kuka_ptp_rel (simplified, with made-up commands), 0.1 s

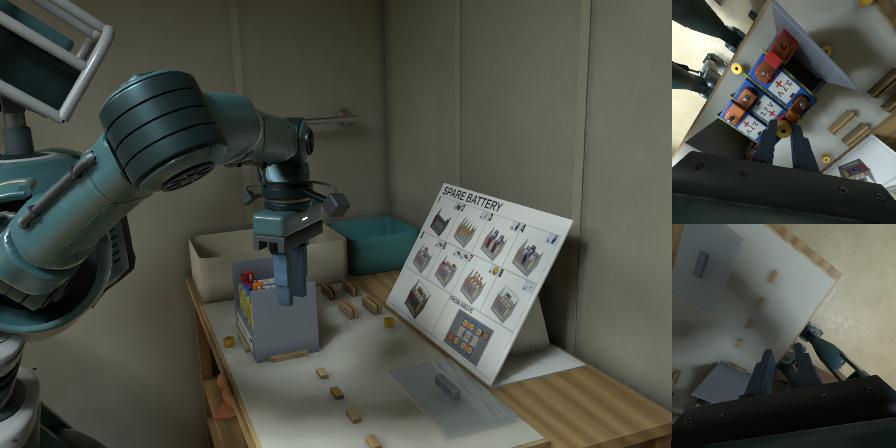R joints 138 50 -125 120 -61 81 104, 366 -209 1000, -2 1 -100, -71 -70 1, 28. L joints 112 33 -111 103 107 -79 1, 445 125 930, 0 1 -100, 90 44 0, 20. Torso joints 323. Base. Camera 158 -999 1289, 32 92 -23, 94 -34 -5

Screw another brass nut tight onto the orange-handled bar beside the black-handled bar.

L: PTP_REL {A1 -0.46, A2 0.33, A3 0.70, A4 0.28, A5 -0.53, A6 -0.33, A7 -11.72}
L: GRIP(0.0)
